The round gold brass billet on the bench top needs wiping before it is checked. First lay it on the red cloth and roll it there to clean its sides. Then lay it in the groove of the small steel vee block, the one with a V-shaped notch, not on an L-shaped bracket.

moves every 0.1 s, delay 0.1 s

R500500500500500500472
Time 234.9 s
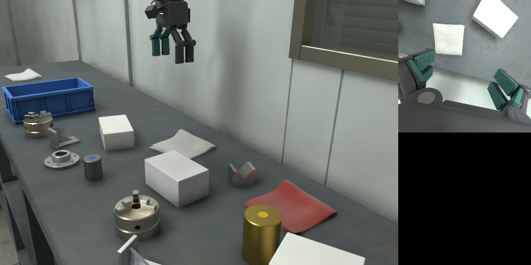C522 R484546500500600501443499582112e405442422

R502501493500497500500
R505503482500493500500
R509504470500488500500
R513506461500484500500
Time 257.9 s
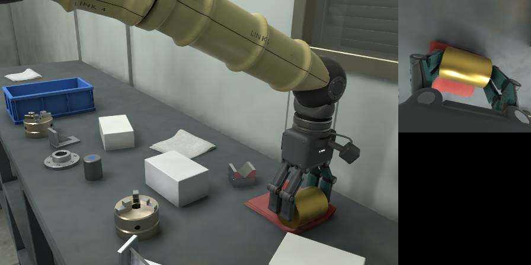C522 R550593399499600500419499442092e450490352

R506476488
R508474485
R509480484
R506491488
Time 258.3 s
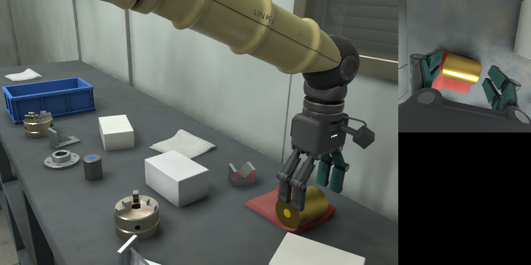C522 R553584393500600500419500442092e449487349

R503497494
hold
hold
R499499501
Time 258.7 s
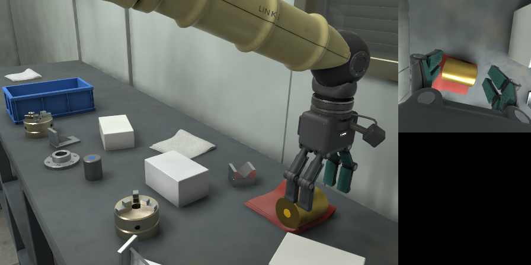C522 R555583391500600500419500442092e449488348

hold
hold
R499499502
R499499503
hold
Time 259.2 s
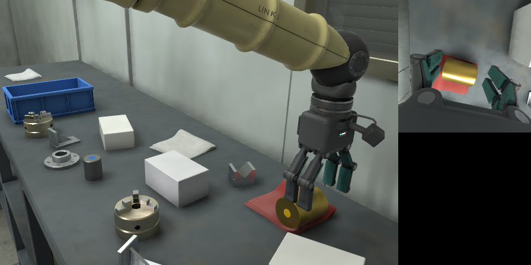C522 R555583391500600500419500442092e449488349

R500499501
hold
R499499501500500500460
R500499499500500500460
R502500496500500500460
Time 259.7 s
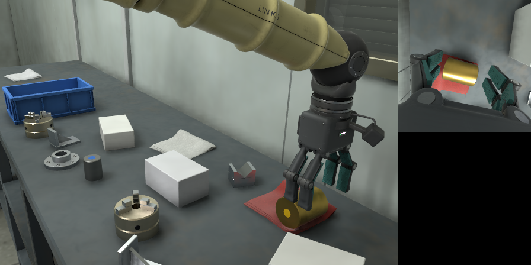C522 R555583391500600500419500442089e449488349

R504501495500500500474
R504501495
R502504497
R500508499
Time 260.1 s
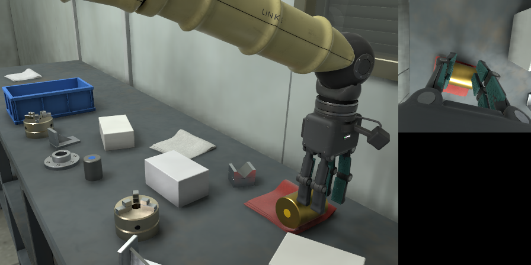C522 R556584389500600500419500442044e449489349

R497506504
R493502510
R489501516
R486502520
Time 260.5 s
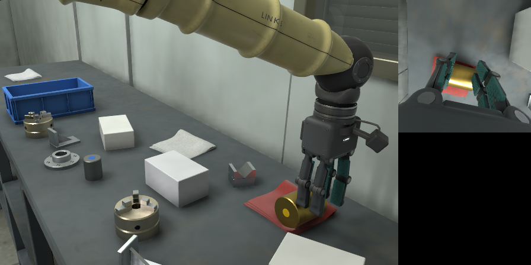C522 R555584390500600500419500442044e449489350

R483503524
R482505525e496491502
R482505525
R482504526
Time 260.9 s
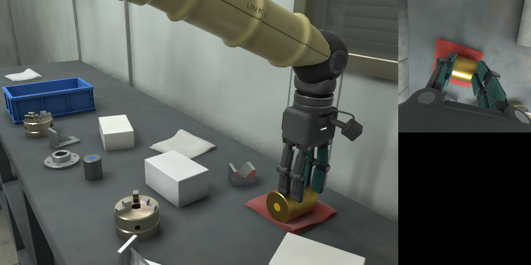C522 R549584400500600500419500442044e448485351

R481506527
R482505526
R484504523
R485505521
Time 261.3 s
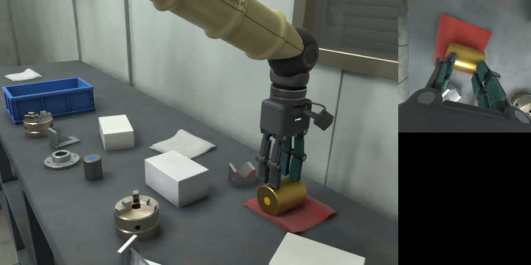C522 R541583411500600500419500442044e446480354

R488505516
R491505511
R496501505
R499496501
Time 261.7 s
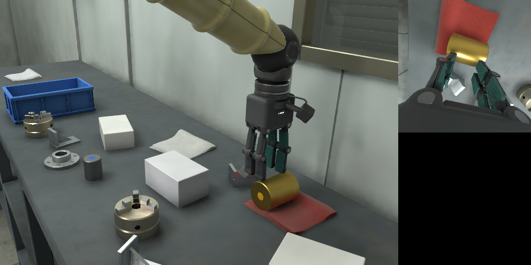C522 R536583418501600500419500442044e445477357

R500494500
hold
R499497501
hold
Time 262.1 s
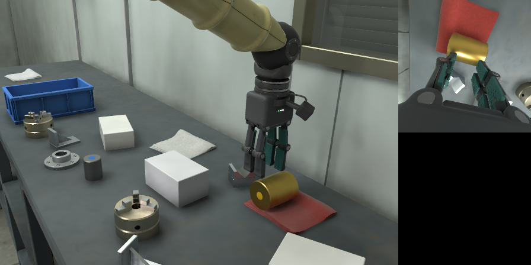C522 R536582418500600500419500442044e445476357

R500500500500500500540
R502500497500500500540
R504500493500500500540
R507502490500501500533
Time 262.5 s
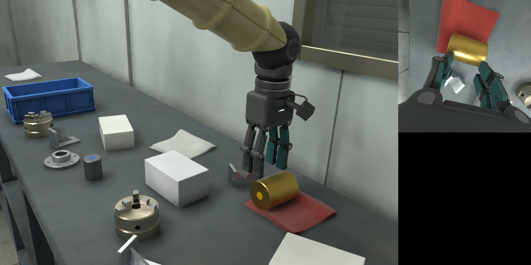C522 R536582418500600500419500442065e445476357

R509505489
R507516491e506513496
R504530494e508517498
R501531497e507515501
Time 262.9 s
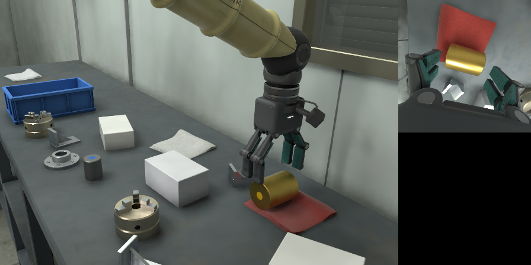C522 R540585414500600500418500442098e446480355

R500520500
R499507501
R498501500
R499500500
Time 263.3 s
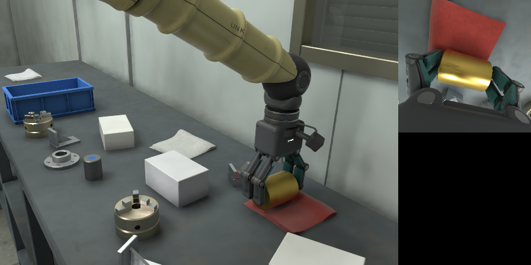C522 R540595413500600500418500442098e449485356

hold
R499500501500500500460
R499499501500500500460
R499499500500500500460
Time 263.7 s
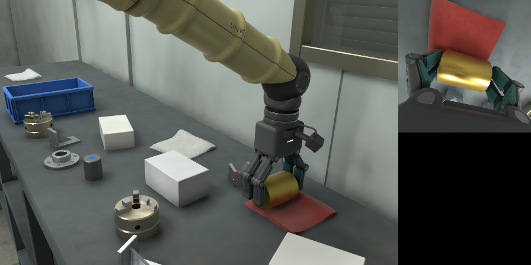C522 R540595413500600500418500442097e449485356

R499499500500500500460
R499500500500500500490
R499500500500500500490
R499500500499500500490
hold
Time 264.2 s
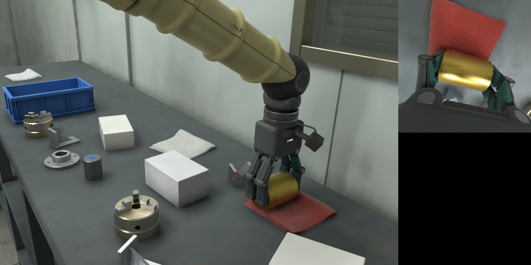C522 R540595413500600501418500442080e448484356

hold
R499496499
R500490499
R504484491500501500500
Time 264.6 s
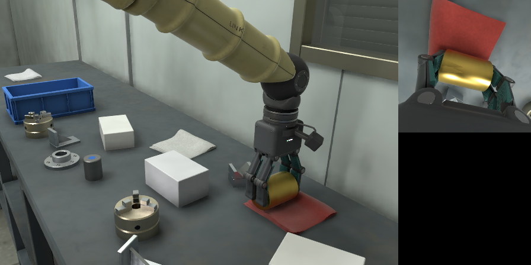C522 R540595413500600500418500442080e448484356

R510479481500502500500
R514481473501503499500
R516484469500504499500
R512496476
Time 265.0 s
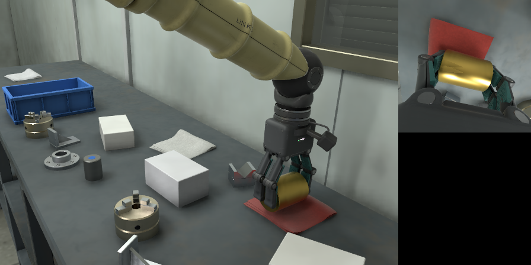C522 R544591405499600500417500445080e448484352

R506504489500501499500
R500506498
R498500500
R497496501
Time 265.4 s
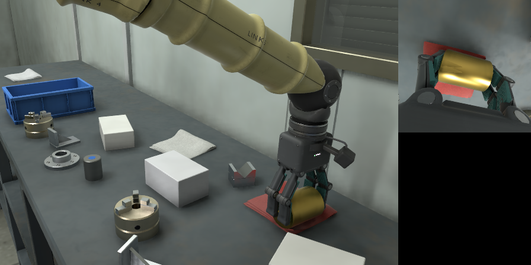C522 R549595398500600501415500447080e449488351

hold
hold
hold
hold
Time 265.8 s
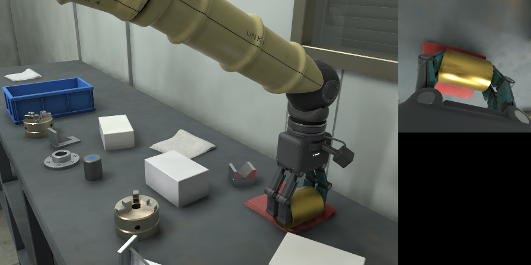C522 R548595398500600500415500447080e449487351

R499497499
R500494499
hold
hold
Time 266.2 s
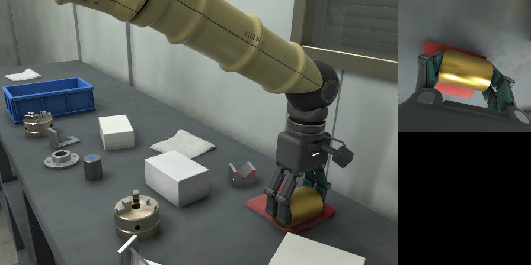C522 R548595398500600501415500447080e449488351

hold
hold
R498499500500500500514
R498499500500500499512
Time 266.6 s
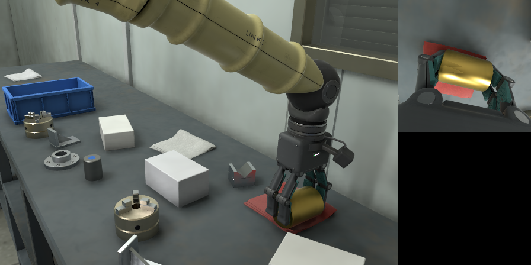C522 R548595398500600501415500447080e449488351

R499499500
hold
hold
hold
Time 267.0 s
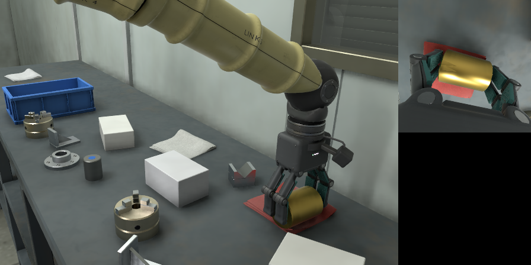C522 R548595398501600501415501447092e449488350

R499495500
R500489498499500501500
R502481494
R506474489
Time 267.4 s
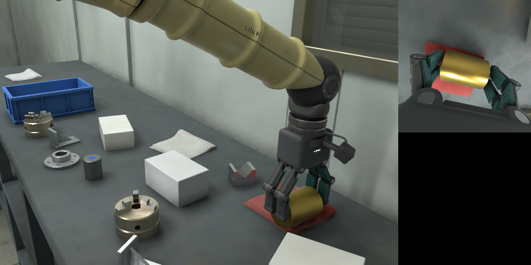C522 R548592397500600500415500447092e449487351

R507474485
R508481485
R506490489500500500500
R503497495
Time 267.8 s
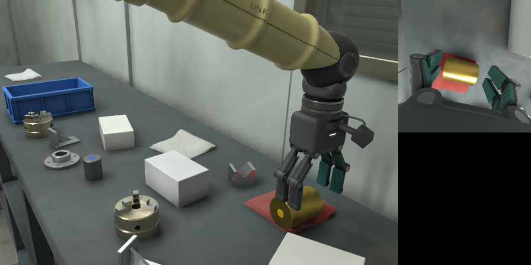C522 R552583391500600500415500447092e447485348

hold
hold
hold
hold
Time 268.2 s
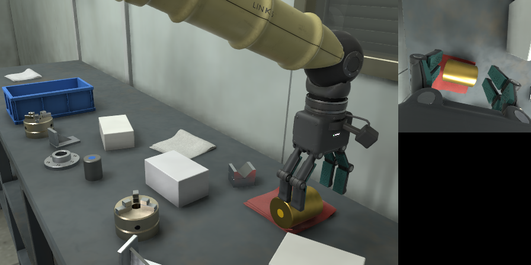C522 R552583390500600500415500447092e447485348

R500500499500500500460
R501500498500500500460
R501501498500500500460
R500502498500499500477
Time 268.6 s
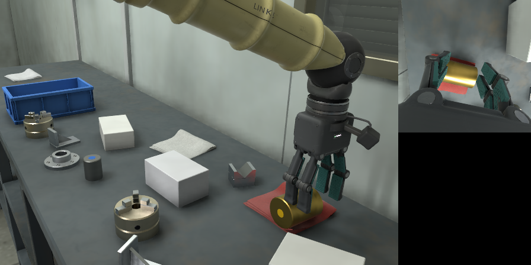C522 R553583390500600500415500447055e448486348

R500505499
R499508501
R496505506
R492503511
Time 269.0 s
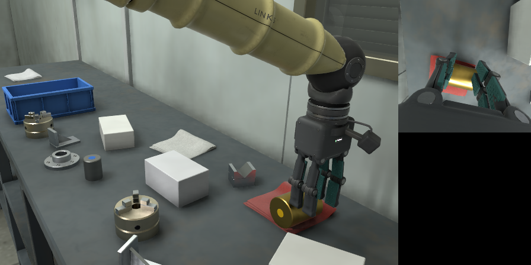C522 R553585390500600501416501446045e448487348

R489503516
R487504521
R484505524
R484506525e498493506
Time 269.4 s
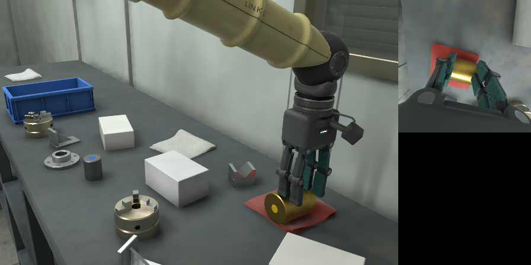C522 R548584397500600501416500446045e447484349

R483505525499501500497e498493507
R482506527499500500509
R483506527
R484505526500500500500
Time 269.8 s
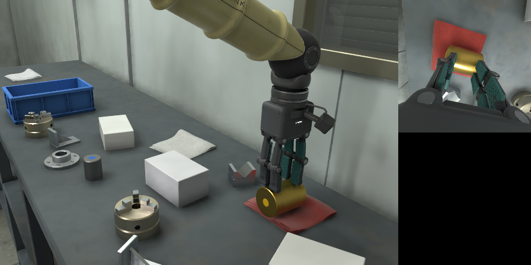C522 R541584408501600500416500446044e446480352

R486506523
R488506519
R491506514
R494504509
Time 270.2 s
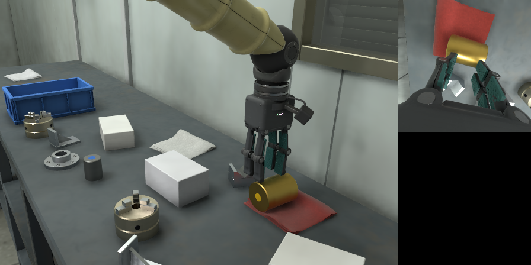C522 R535584417501600499416501446044e444476357

R497500504
R499495501
R500494500
hold
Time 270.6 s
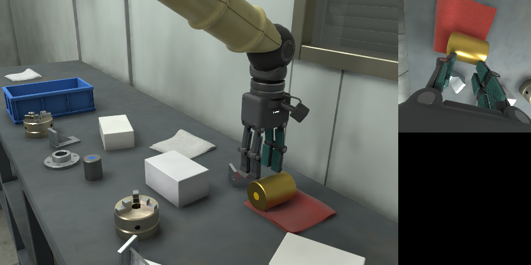C522 R534583419500600500416500446044e444475358

R499499501
hold
hold
hold
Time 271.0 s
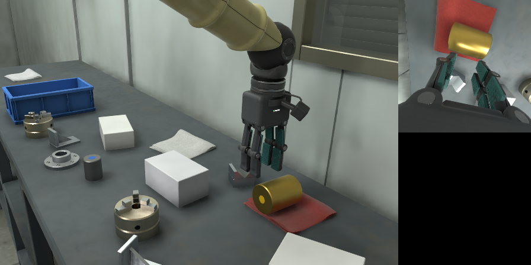C522 R534582419500600500416500446044e444474358

hold
R503500495500500500540
R507500489500500500540
R510501485500500500540
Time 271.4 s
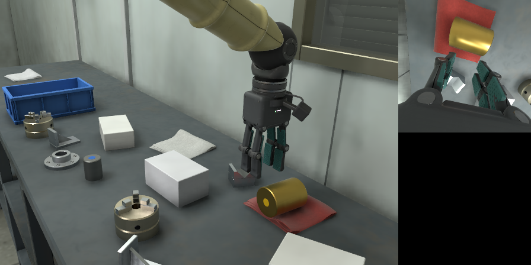C522 R535582417500600500416500446056e444475357

R510504484500500500531
R510519485
R509532487
R505530492e508518497
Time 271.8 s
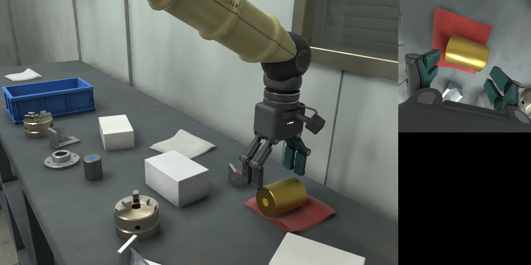C522 R540588411500600500416500446098e446479355

R501518498
R499506500
R499500501
hold
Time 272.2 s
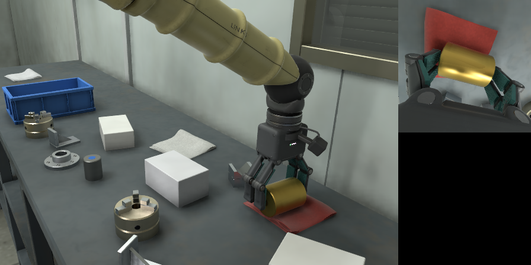C522 R541595409500600500416500446098e448484355

hold
R502500495500501500500
R504499491500502500500
hold
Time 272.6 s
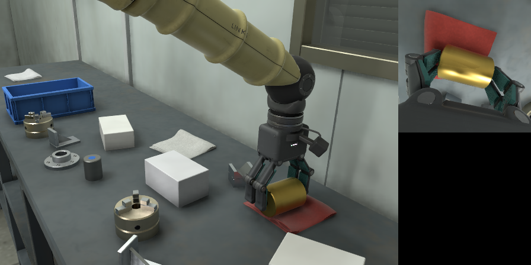C522 R542595408500600500415500447098e448484355

R500500498
hold
hold
R500499500500500500460
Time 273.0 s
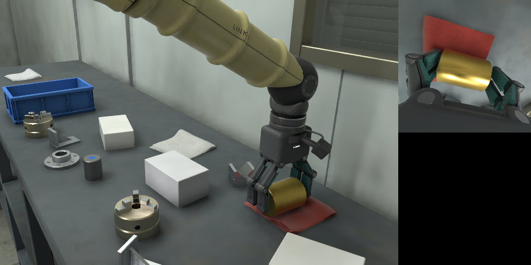C522 R542595407500600500415500448098e448485354

R500499500500500500460
R500499500500500500460
R499500500500500500490
R499500500500500500490
R499500500499500500490
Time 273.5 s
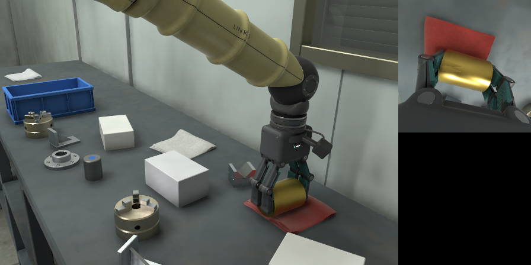C522 R542595407500600501415501448080e448485354

hold
hold
R499499500
R499493500
R501486497
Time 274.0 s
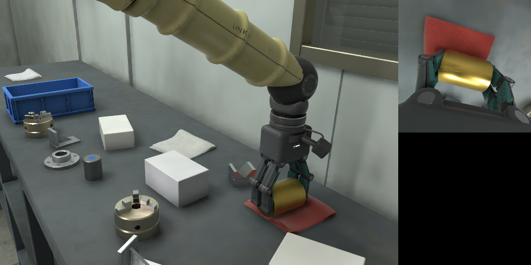C522 R542595407500600500415500448080e448484354

R509483487500499500500
R517483478501498499500
R514488481501498499500
R506499491
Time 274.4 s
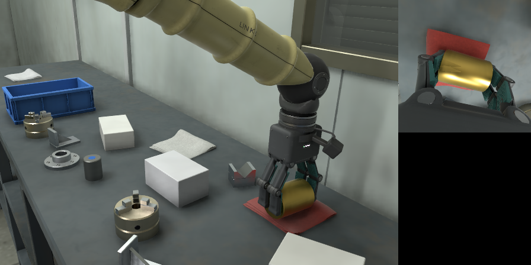C522 R546593401500600500415500447080e448486352

R501503500
R499500502
hold
R497497502
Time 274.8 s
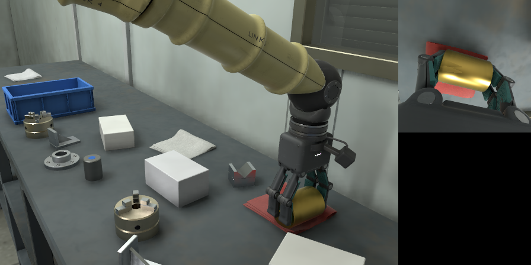C522 R549595398500600501416501446080e449487352

hold
hold
hold
hold
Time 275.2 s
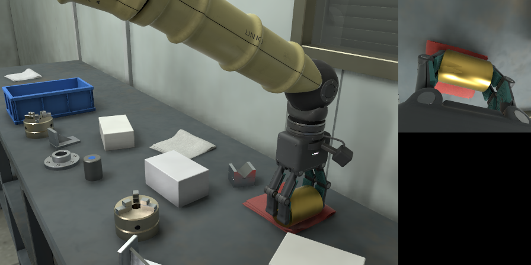C522 R548595399501600500416501446080e449488352

R500494499
hold
hold
hold
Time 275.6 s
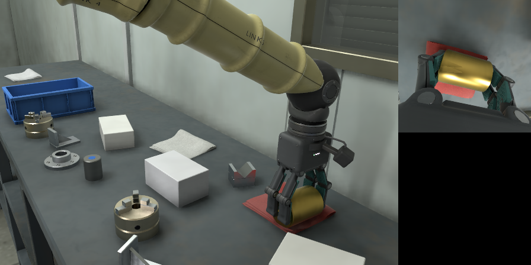C522 R549595399500600501416500446080e449488351

R499500500500500499514
R499500500500500499512
R498499500499500500500
hold
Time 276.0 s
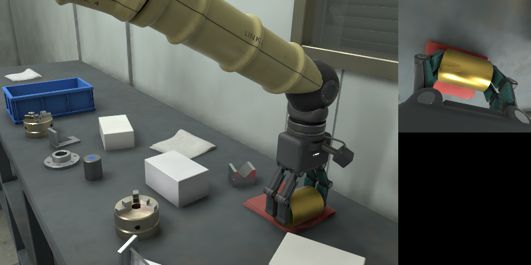C522 R549595399501600501416501446092e449488351

hold
hold
hold
R500494500
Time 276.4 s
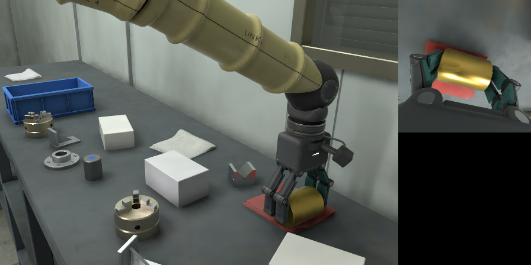C522 R548595399501600500416501446092e449488352

R501487498
R503478493
R506472487
R508475485500500501500
